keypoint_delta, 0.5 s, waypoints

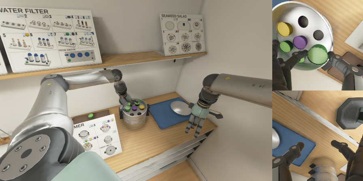R 356 492 349, 0 100 0, -54 0 -84, 62, tips 0 -41 145, 23 100 132, 0 39 146, -23 100 132. L -67 542 517, 15 98 14, -71 21 -68, 42, tips 0 31 145, 23 -87 140, 0 -29 146, -23 -88 140. Base. Head 36 35. Camera 773, 0 58 81, 100 0 0

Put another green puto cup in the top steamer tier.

R500500500499500500499500500t500500500i500503497r500503497 L558514502509498511492504488t500495500m500506499r500495496 B500500500 E499500
